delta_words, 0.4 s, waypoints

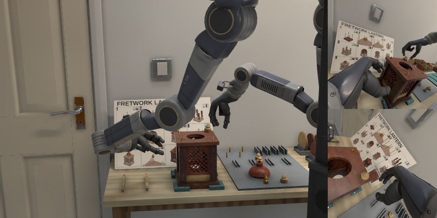R 210 392 1504, 0 100 0, -61 0 79, 34, tips 15 22 124, 24 71 125, 6 72 125, -10 40 66, -21 40 60. L -26 437 1368, 86 49 14, 3 22 -98, 51, tips 15 -14 125, 24 -80 126, 6 -80 126, -10 -40 66, -21 -39 59. Base. Camera 581, -1 21 98, 100 3 0

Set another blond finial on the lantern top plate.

R right 59 down 42 away 35 ccw 25 open 1t500500500i500501500m500500500r500500500l500500500 L right 0 open 1t500500500i500500500m500500500r500500500l500500500 B500500500
